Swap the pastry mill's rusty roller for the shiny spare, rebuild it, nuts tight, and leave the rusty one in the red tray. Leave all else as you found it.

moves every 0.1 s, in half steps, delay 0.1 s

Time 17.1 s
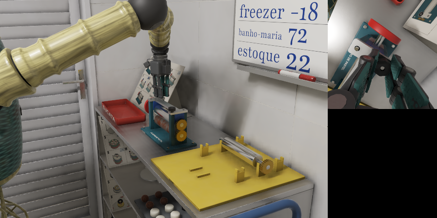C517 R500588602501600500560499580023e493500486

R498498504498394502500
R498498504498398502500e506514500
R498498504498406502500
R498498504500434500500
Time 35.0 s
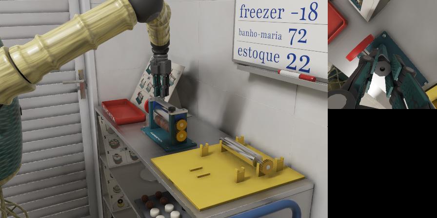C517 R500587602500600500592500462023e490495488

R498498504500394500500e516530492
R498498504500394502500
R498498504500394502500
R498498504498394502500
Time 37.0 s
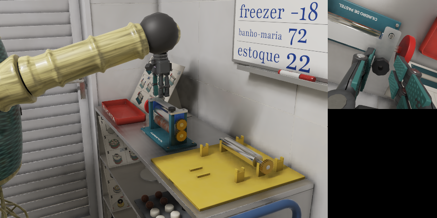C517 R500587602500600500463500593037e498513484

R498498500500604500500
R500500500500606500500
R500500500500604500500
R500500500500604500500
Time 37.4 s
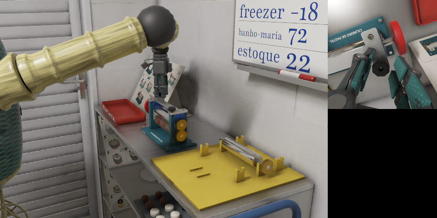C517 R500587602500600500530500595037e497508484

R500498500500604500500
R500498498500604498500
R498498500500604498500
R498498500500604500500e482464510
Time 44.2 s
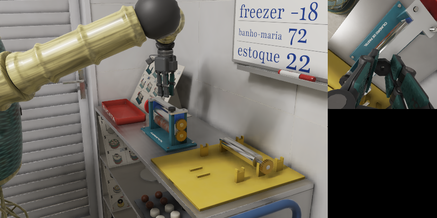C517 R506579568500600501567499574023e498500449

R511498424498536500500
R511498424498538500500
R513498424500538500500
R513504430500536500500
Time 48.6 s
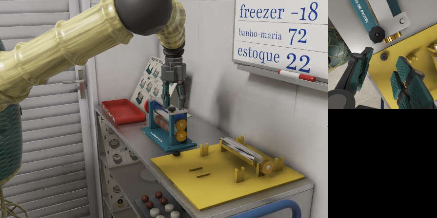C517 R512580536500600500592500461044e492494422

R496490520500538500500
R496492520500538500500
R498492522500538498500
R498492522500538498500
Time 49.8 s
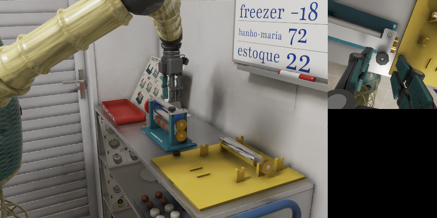C517 R510577549500600500542500409044e490485436

hold
hold
R498514500
R498528498
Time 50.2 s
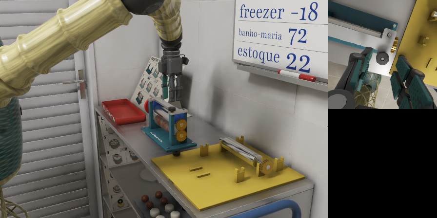C517 R510578549500600500542500409044e491486436

R500542498
R500548500
R500538502
R500522502
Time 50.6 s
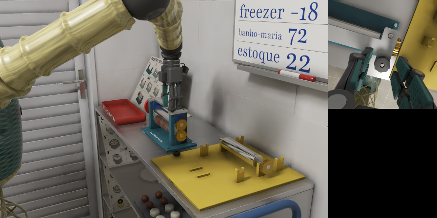C517 R510587549500600500542500409044e492489437

R498508500
hold
hold
R500500500500500500470
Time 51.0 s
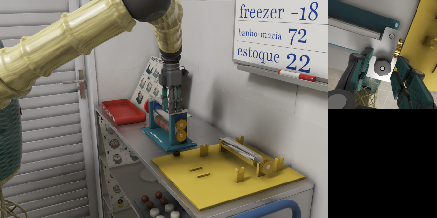C517 R510588548500600500542500409044e493489438

hold
hold
hold
R500500502
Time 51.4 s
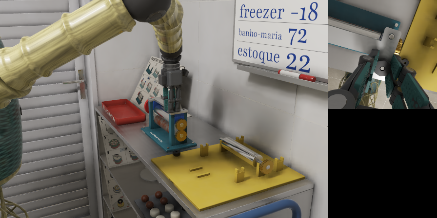C517 R510588548500600500542500409023e493489437

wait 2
R500500502500456500500
R500500502500412500500
R500500502500394500500
R500500502500396500500
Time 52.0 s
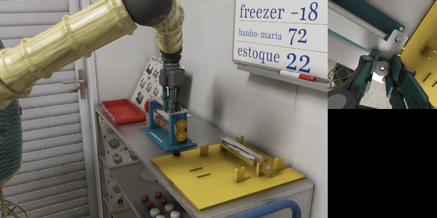C517 R510588548500600500575500434023e495494436

R500500502500394502500
R500500502500394502500
R500500502500394500500
R500500502500394500500
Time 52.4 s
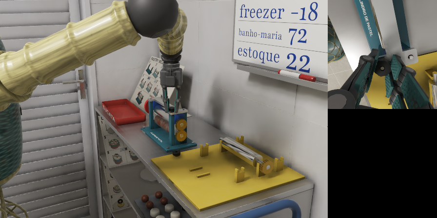C517 R510588548500600500600500507023e497500433

R500500502500396502500e510530492
R500500502498396502500
R500500502498394500500
R500500502500394502500
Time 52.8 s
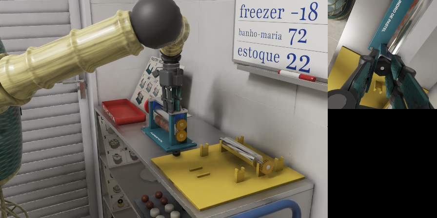C517 R510588548500600500565500576023e499505432

R500500502500394502500
R500500502500396500500
R500500504500396500500e508526498
R500500504498394500500
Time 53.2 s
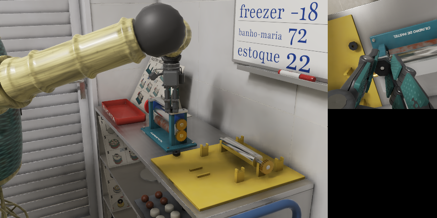C517 R510588548500600500492500600023e500510431

R500500504498404500500
R500500504500434500500
R500500504500466500500
R500500504500488500500
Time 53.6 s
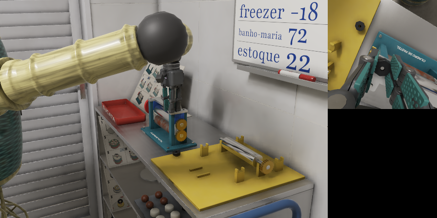C517 R510588548500600500440500580023e501513430

R500500504500496500515
R500500504500500500514
hold
hold
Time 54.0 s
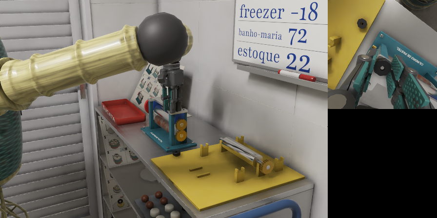C517 R510588549500600500435500576037e501513431

R498498500500512500500
R498498500500552500500
R498500500500588500500
R498500500500602500500e496486504
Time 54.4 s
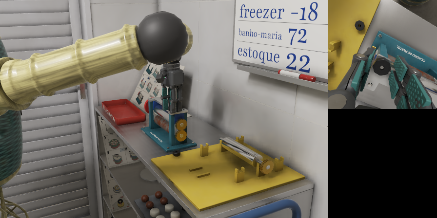C517 R510588549500600500458500591037e501511431

R500500500500604500500
R500500500500604500500
R500498500500604500500
R498498502500604498500
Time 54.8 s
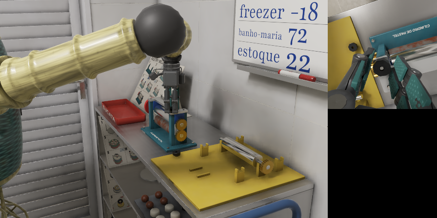C517 R510588549500600500534500594037e499507432

R500498500500602498500e494482506
R500500500500602500500
R500500500500604500500
R500498500500606500500
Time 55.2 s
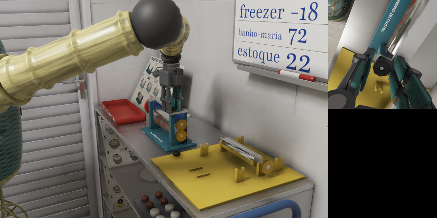C517 R510588548500600500591500542037e498502433

R498498500500604500500
R498498500500604500500
R500500500500604498500
R500500502500604498500
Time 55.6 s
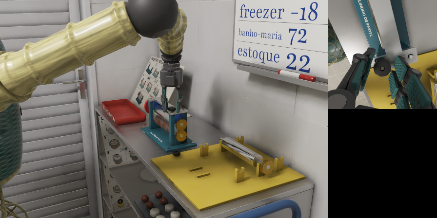C517 R510588548500600500594500465037e495495435

R498498500500604500500e490474510
R500498500500604500500
R500500500500604500500
R500500500500604498500
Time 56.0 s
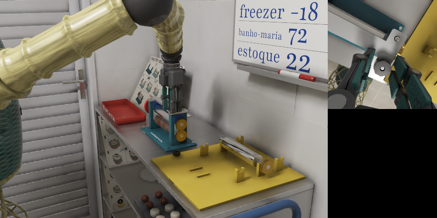C517 R510588548500600500541500409037e492489438

R498498500500604498500
R498498500500606498500
R500498500500606500500
R500498500500598500500e482468520
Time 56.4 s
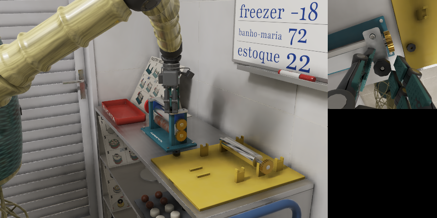C517 R510588548500600500463500407037e488480442

R500500502500570500500
R500500500500542500477
R500500500500520500500
R498500500500508500500
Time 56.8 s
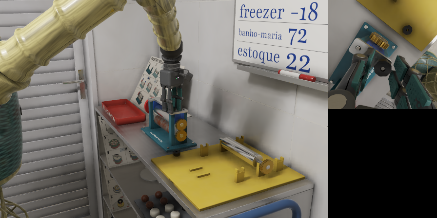C517 R510588549500600500425500434031e486477444

hold
hold
hold
hold
R500498500500454500500
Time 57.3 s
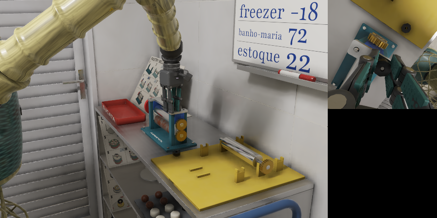C517 R510588549500600500424500435023e486476444

R500498502500408500500
R500498502500390500500
R500498502500392500500
R500498502500392500500
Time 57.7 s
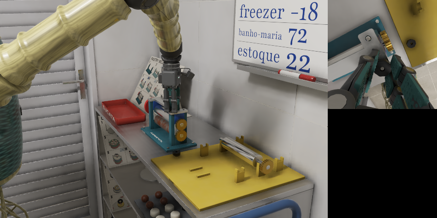C517 R510588548500600500488500401023e490484440

R500498502500394502500
R500498502500396502500
R500498502500394500500
R500498502500394500500
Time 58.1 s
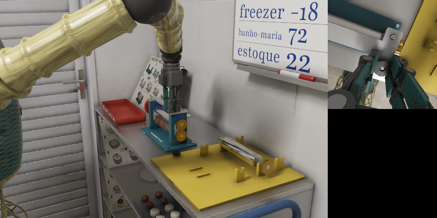C517 R510588548500600500563500423023e494492436

R500498502500396500500
R500498502500398500500
R500498502500396502500
R500498502498394502500e512532492
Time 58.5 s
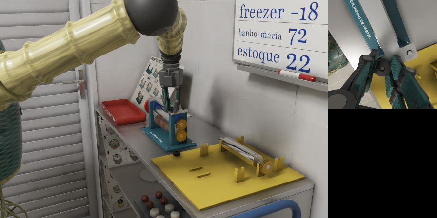C517 R510588548500600500598500480023e496497434

R500498502500394500500
R500498502500396500500
R500498502500396500500
R500498502500396502500
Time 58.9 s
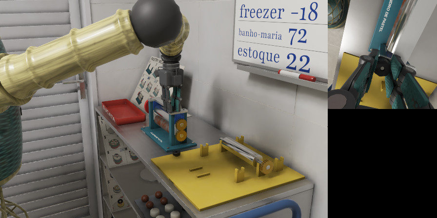C517 R510588548500600500577500564023e498504432

R500498502500394502500
R500498502500394500500
R500498502500396500500e508526496
R500498504500396500500
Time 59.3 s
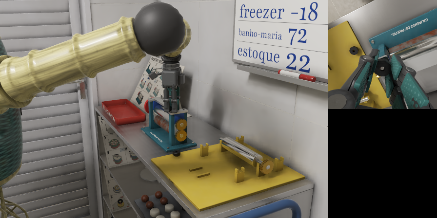C517 R510588548500600500508500600023e500509431

R500498504498396500500
R500498504498404500500
R500498504500436500500
R500498504500468500500
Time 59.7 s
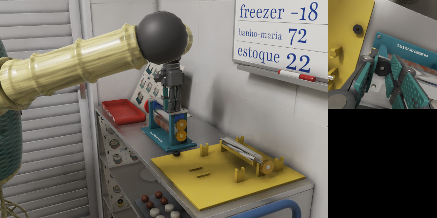C517 R510588548500600500446500584023e501513430

hold
R500498504500498500514
hold
hold
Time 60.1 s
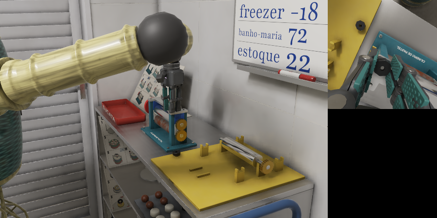C517 R510588549500600500441500581038e501513431

hold
R498500500500510500500
R498500500500548500500
R498500500500586500500e498492502
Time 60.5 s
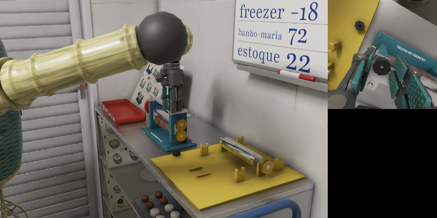C517 R510588549500600500454500589037e501512431

R500498500500602500500
R500500500500604500500
R500500500500604498500
R498498500500604498500
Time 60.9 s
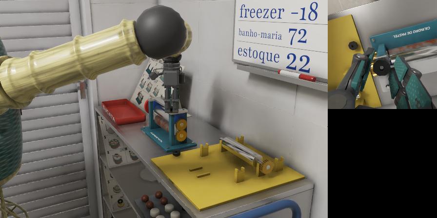C517 R510588548500600500531500595037e500508432

R498498502500604500500
R500500500500604500500
R500498500500604500500
R498498500500602500500e494482504
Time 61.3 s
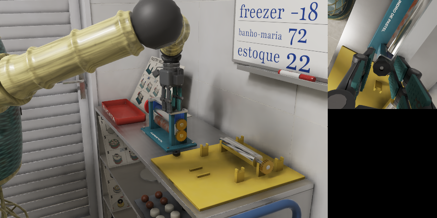C517 R510588549500600500589500545037e498502433

R500498500500602498500
R500500500500604498500
R500500500500606500500
R498498500500604500500
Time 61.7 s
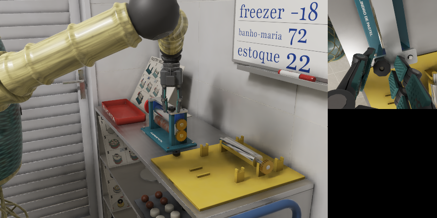C517 R510588548500600500595500468037e496497435

R500498500500604498500
R500498502500602498500
R498500502500602500500
R498498500500604500500
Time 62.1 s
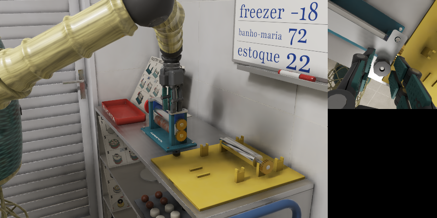C517 R510588549500600500545500411037e493490437

R500498500500604498500e484470512
R500498500500602498500
R500500500500604498500
R500498500500608500500
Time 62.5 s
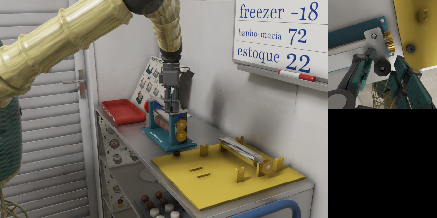C517 R510588549500600500468500405037e489483441

R500498500500602500500
R498498500500574498500
R500500500500544498477
R500500500500522500500
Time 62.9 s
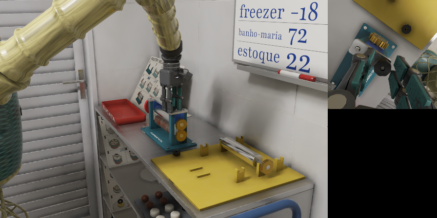C517 R510588549500600500422500438031e485476445

R500500500500510500500
hold
hold
R500498500500452500500
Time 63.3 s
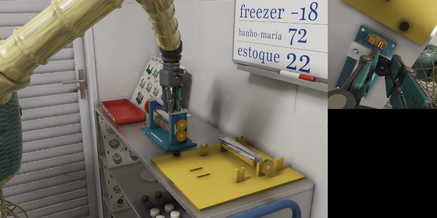C517 R510588549500600500419500442023e485476445

R500498502500406500500
R500498502500392502500
R500498502500390502500
R500498502500392502500
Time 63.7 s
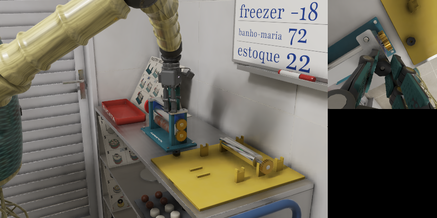C517 R510588548500600500481500402023e490484440

R500498502500394502500
R500498502500396502500
R500498502500396500500
R500498502500396500500
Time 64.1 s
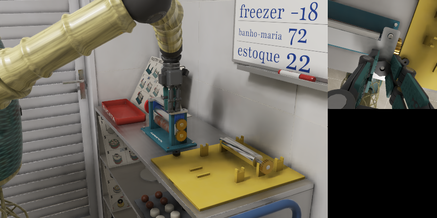C517 R510588548500600500557500418023e494492436

R500498502500396500500
R500498502500396500500
R500498502498396502500e514534490
R500498502498394500500
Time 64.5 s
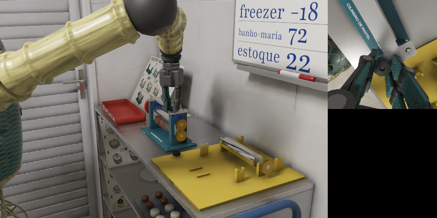C517 R510588548500600500598500482023e496499434

R500498502500394500500
R500498502500396502500
R500498502500396502500
R500498502500396502500
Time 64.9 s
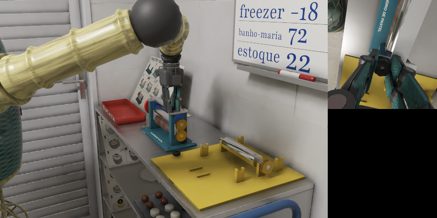C517 R510588548500600500581500558023e498504432

R500498502500396502500
R500498502500396500500
R500498502500396500500
R500498502498396500500e508526498
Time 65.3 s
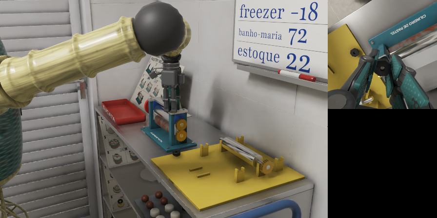C517 R510588548500600500517500599023e500509431

R500498504498394500500
R500498504500402500500
R500498504500426500500
R500498504500454500500
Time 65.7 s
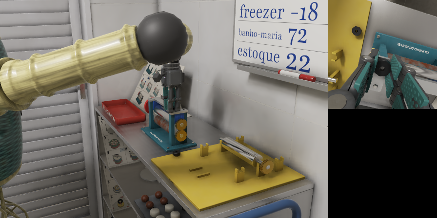C517 R510588548500600500454500589023e501512430

R500498504500478500500
R500498504500494500514
hold
hold
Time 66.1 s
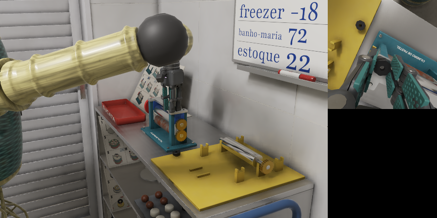C517 R510587549500600500441500581038e501513430

hold
R498500500500510500500
R498500500500548500500
R498500500500586500500
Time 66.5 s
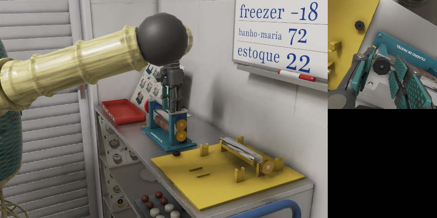C517 R510587549500600500447500585037e501513430

R498498500500604500500
R500498500500604500500e496484504
R500498502500602500500
R500500500500604500500
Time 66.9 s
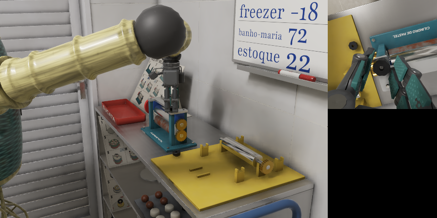C517 R510587549500600500531500595037e500508431

R500500500500604500500
R498498500500604500500
R498498500500604498500
R500500500500604498500e494480506
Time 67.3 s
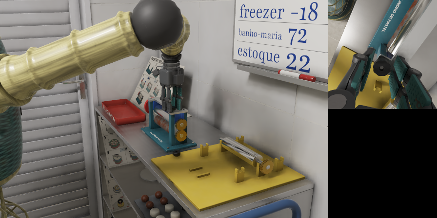C517 R510587548500600500589500545037e498503433

R500498502500604500500
R500500500500604500500
R500500500500604500500
R498498500500604500500
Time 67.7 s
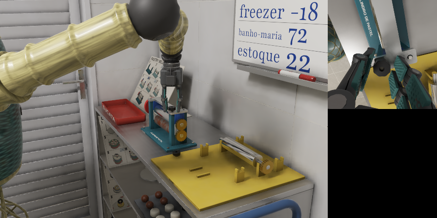C517 R510587549500600500595500469037e496498434

R498498500500604498500
R500498500500604498500
R500500500500604500500e488474510
R500498500500604500500
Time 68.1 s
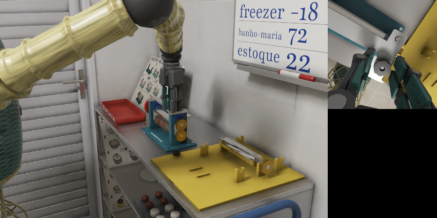C517 R510587549500600500545500411037e493491437

R500500500500606498500
R498498502500606498500
R498498500500604500500
R500498500500606500500
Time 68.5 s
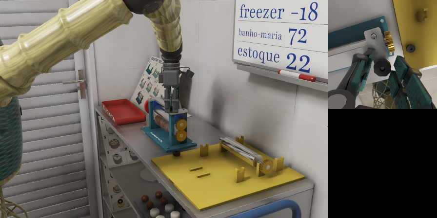C517 R510587549500600500467500406037e489483440

R500500500500602498500e480466520
R500500500500580498500
R500498500500554500477
R500498500500528500500
